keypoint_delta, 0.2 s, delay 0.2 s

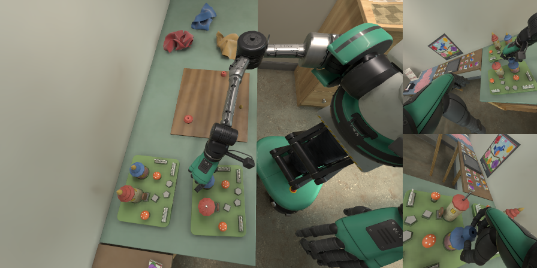R -5 669 106, 1 100 1, -61 1 -79, 20, tips 17 23 107, 17 70 107, 7 45 62, -10 43 56, -22 42 51. L 247 436 -28, 0 100 0, 92 0 39, 96, tips 15 12 123, 21 -106 124, 4 -106 125, -13 -107 122, -28 -104 102. Base. Camera 797, -3 92 39, 100 3 0

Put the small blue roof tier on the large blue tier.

R500511502490499487508499512t501506497i501492497m500500500r500499500l501500501 B500500500
